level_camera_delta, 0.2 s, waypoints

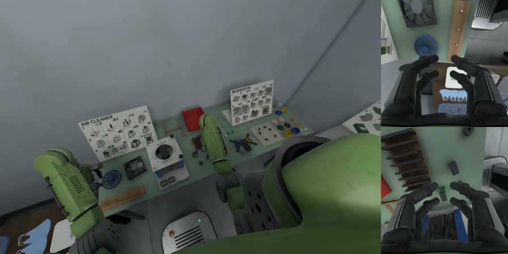R 89 758 434, -1 100 0, 20 1 -98, 22, tips 19 -19 147, 18 19 146, -18 19 146, -18 -19 147. L -461 676 188, 0 100 0, 41 0 -91, 23, tips 19 20 147, 18 -20 146, -18 -20 146, -18 20 146. Base. Head -21 52. Camera 886, 0 79 62, 100 0 0

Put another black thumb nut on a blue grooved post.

R547520487499535500501t500500500i500500500m500500500r500500500 L500500500500500500499t500500499i500500500m500500500r500500500 E500500
